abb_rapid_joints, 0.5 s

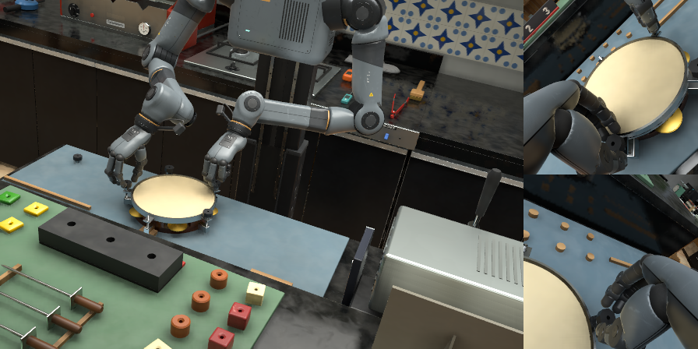R joints 0 31 -35 108 -9 -77 73, 500 -230 85, -1 1 -100, 86 -51 -1, 21, tips 16 28 123, 25 64 124, 6 67 125, -13 41 57. L joints 2 19 -65 110 -21 -73 58, 378 -37 80, 0 0 -100, -98 22 0, 22, tips 16 -24 124, 25 -63 125, 6 -63 125, -13 -40 66. Torso joints 939. Base. Camera 1590 374 815, -85 -20 -48, -30 94 14
T_ROB_R: MoveAbsJ [0.4,30.7,-34.5,107.8,-9.4,-77.1,73.3], vmax, fine, tool0;
T_ROB_R: g_MoveTo 20.8;
T_ROB_R: Set_thumb [15.9,28.1,122.8];
T_ROB_R: Set_index [25.0,63.7,124.4];
T_ROB_R: Set_middle [5.6,67.0,125.1];
T_ROB_R: Set_ring [-13.4,41.1,57.3];
T_ROB_L: MoveAbsJ [2.3,19.2,-64.7,110.3,-20.6,-72.7,58.1], vmax, fine, tool0;
T_ROB_L: g_MoveTo 22.2;
T_ROB_L: Set_thumb [16.2,-24.4,124.1];
T_ROB_L: Set_index [25.0,-63.0,124.7];
T_ROB_L: Set_middle [5.6,-63.1,124.6];
T_ROB_L: Set_ring [-13.1,-40.0,66.4];
Set_torso [938.9];
Set_base [0.0,0.0,0.0];

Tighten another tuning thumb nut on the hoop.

T_ROB_R: MoveAbsJ [0.4,31.0,-34.6,107.7,-9.1,-76.6,72.7], vmax, fine, tool0;
T_ROB_R: g_MoveTo 30.5;
T_ROB_R: Set_thumb [16.4,23.8,122.8];
T_ROB_R: Set_index [26.1,70.1,124.3];
T_ROB_R: Set_middle [5.6,70.6,125.1];
T_ROB_R: Set_ring [-13.3,39.9,65.0];
T_ROB_L: MoveAbsJ [2.6,19.5,-64.8,110.4,-20.1,-72.4,57.3], vmax, fine, tool0;
T_ROB_L: g_MoveTo 3.8;
T_ROB_L: Set_thumb [17.7,-37.4,121.4];
T_ROB_L: Set_index [25.0,-59.6,123.2];
T_ROB_L: Set_middle [5.6,-60.3,123.1];
T_ROB_L: Set_ring [-13.1,-40.0,61.6];
